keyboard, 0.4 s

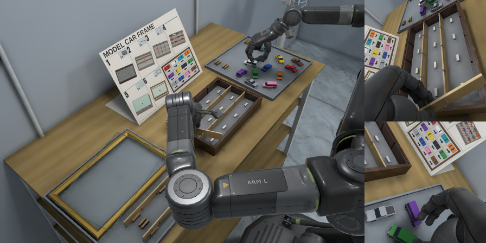R 309 776 1144, 0 100 0, -99 0 10, 27, tips 15 26 125, 24 68 125, 6 68 125, -10 40 66, -22 39 59. L 28 782 744, 0 100 -1, -26 -1 -96, 1, tips 15 -38 125, 24 -54 126, 6 -55 125, -10 -41 62, -21 -40 56. Base. Camera 868, -1 71 71, 100 1 0

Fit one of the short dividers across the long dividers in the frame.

R> x1 L> d31 w68 e18 x1
